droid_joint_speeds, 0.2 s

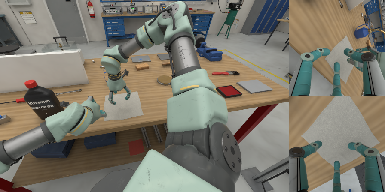R joints -46 128 22 103 -95 64 43, 476 -433 74, 9 -9 -99, -89 44 -12, 72, tips 0 -52 147, 35 21 147, -34 20 146. L joints 84 -10 -94 93 -165 76 50, 489 -283 102, 54 -54 -64, 45 -46 77, 42, tips 0 29 146, 25 -15 146, -25 -15 146. Torso joints 371. Camera 73 -74 534, 41 -64 -65, -84 -55 0

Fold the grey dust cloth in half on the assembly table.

[0.31, -0.16, -0.24, 0.40, -0.37, 0.02, 0.53, 0.63, 0.000, 0.038, 0.000, -0.029, -0.017, 0.000, 0.026, -0.013, 0.000, 0.00, -0.15, -0.06, -0.15, 0.01, -0.04, 0.07, 0.70, 0.000, 0.000, 0.000, 0.000, 0.000, 0.000, 0.000, 0.000, 0.000, -0.003]
